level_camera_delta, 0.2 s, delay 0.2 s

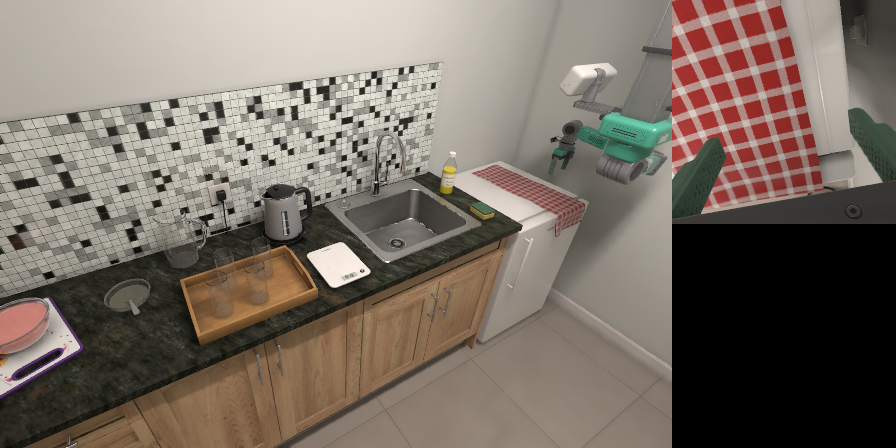R 1162 860 1753, 0 100 0, 87 0 50, 100. Base. Camera 1837, 0 57 82, 100 1 0

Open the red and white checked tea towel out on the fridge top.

R492540523500498500455
